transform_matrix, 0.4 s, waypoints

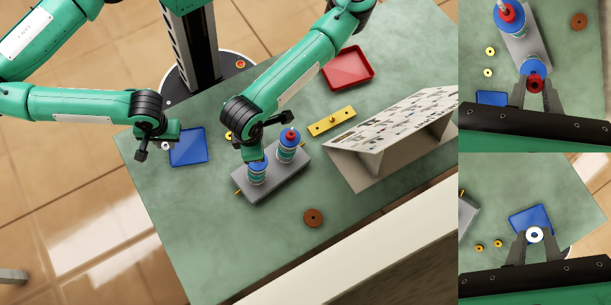R 426 -332 207, 0 0 -100, -57 -82 0, 26. L 595 -138 260, 8 17 -98, 90 -44 0, 25. Base. Camera 875 -342 1155, -33 15 -93, 51 86 -5
right matrix: 0.821 -0.571 0.001 0.426 -0.571 -0.821 0.004 -0.332 -0.001 -0.003 -1.000 0.207; gripper: 0.026
left matrix: 0.434 0.897 0.081 0.595 0.882 -0.441 0.166 -0.138 0.185 -0.001 -0.983 0.260; gripper: 0.025
base: 0.000 0.000 0.000

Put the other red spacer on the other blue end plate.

right matrix: 0.821 -0.571 0.001 0.425 -0.571 -0.821 0.004 -0.332 -0.001 -0.003 -1.000 0.208; gripper: 0.000
left matrix: 0.434 0.897 0.081 0.595 0.882 -0.442 0.166 -0.138 0.184 0.000 -0.983 0.255; gripper: 0.012
